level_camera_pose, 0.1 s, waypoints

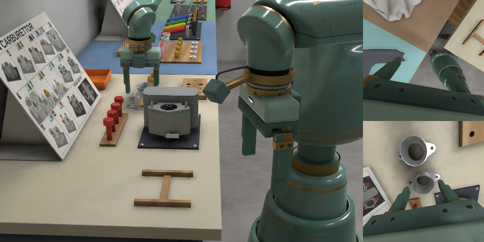R -117 471 1306, 0 100 0, 100 0 -6, 72. L 120 347 624, 0 100 0, -22 0 98, 109. Base. Camera 529, 0 40 92, 100 1 0
R471618576500600500600500494072 L530587406500600500478500598109 B500500500

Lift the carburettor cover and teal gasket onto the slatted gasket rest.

R470611577500600500600500494069 L530601412500600500478500598106
